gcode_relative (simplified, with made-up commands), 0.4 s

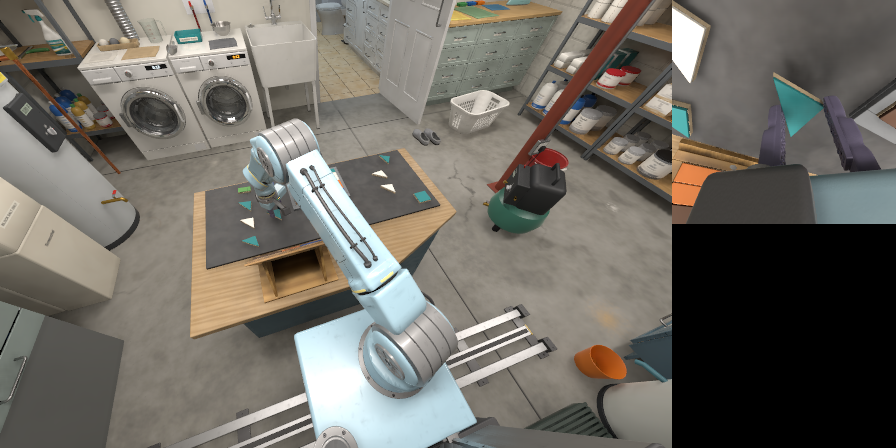R 631 196 44, 0 0 -100, 69 -72 0, 34. Base. Camera 10 161 744, 57 -19 -80, -32 -95 0

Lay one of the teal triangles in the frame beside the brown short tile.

G91 G1 X32.6 Y-52.3 Z14.9 A-0.1 B-0.1 C-20.6 S27.9
